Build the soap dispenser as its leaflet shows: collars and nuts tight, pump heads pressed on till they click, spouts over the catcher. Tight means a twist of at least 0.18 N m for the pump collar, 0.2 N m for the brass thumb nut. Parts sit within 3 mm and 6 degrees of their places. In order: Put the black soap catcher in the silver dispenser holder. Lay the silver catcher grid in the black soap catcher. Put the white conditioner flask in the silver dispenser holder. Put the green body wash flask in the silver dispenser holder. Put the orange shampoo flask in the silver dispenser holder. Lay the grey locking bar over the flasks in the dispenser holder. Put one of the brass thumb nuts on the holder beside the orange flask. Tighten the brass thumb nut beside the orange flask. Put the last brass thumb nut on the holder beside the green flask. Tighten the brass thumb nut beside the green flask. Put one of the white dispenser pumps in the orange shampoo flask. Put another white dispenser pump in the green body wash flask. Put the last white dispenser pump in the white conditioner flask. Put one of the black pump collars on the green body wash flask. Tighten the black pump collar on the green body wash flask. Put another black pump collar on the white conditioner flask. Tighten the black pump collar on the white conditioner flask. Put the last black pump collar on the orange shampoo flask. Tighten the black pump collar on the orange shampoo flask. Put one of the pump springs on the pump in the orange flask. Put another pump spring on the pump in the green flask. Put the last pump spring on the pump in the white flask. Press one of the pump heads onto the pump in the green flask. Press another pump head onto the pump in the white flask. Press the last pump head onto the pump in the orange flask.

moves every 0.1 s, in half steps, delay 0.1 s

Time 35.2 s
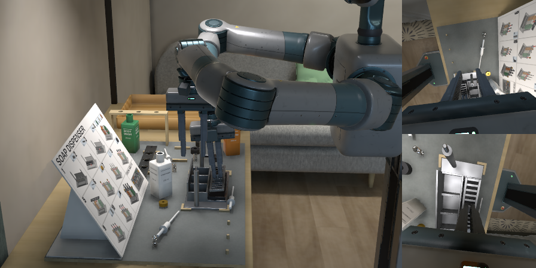C522 R508693648512599501599488494007e507602729 L491653598500600500400500506040e519589519

R500510500
R498504499
R497500497
R497500497499500502500
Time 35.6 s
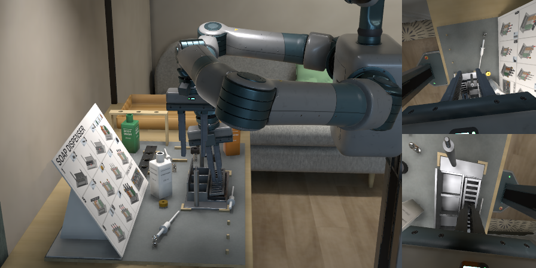C522 R507695648514599502599486494007e506604728 L491653598500600500400500506040e519589518

R499506498497500511500
R500510500496500522500
R501512502496500522500
R501510502495500517500
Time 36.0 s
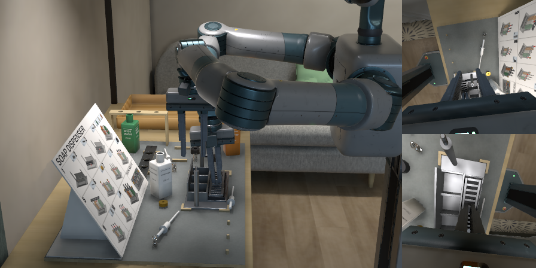C522 R507696648507600501600493494007e506604728 L491653598500600500400500506040e519589519

R501510502497500510500
R503510503498500508500
hold
hold
